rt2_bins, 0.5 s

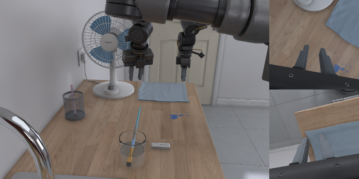R 643 -87 42, 0 0 -100, -71 70 0, 27. L 566 308 157, 31 -14 -94, -42 -91 0, 26. Camera -188 933 507, 71 -59 -38, -63 -77 0

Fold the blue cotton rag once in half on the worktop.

0 128 126 106 128 128 126 193 128 128 128 128 128 128 195
